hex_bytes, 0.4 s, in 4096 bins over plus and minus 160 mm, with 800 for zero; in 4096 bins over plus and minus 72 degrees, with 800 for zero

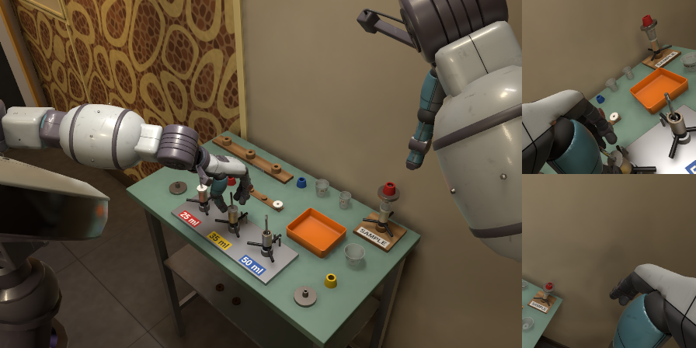R 261 389 551, 0 100 0, 75 0 66, 119, tips 21 -13 152, 30 130 154, 6 130 155. L -95 814 880, 0 100 0, -75 0 -66, 32, tips 21 -32 153, 33 -84 155, 9 -85 155. Base. Camera 934, -1 63 77, 100 2 0

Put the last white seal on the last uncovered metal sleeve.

8008008008008008000008008008008008008008008008007FD6414C3800800800AEC7FF7F2800800800800800800800800800800
